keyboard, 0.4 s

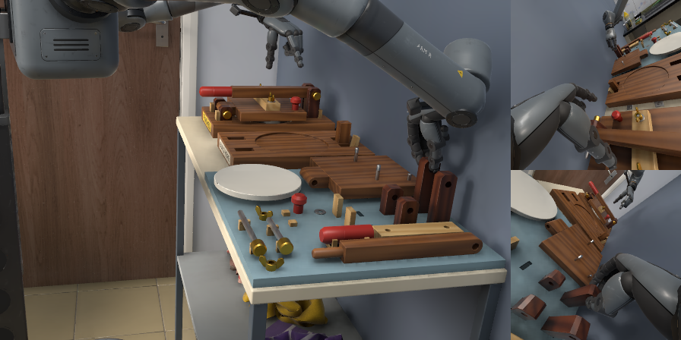R 334 329 1006, 24 97 9, -24 -3 97, 17, tips 17 29 123, 25 62 125, 6 62 125, -13 41 63. L 98 268 1582, 15 98 -14, -72 21 66, 71, tips 17 13 122, 29 -106 124, 6 -44 75, -13 -40 67. Base. Camera 1246, 2 34 94, 100 -6 0

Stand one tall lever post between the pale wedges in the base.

R> a18 r59 w34 x15 ring 0 0 -3 L> w1
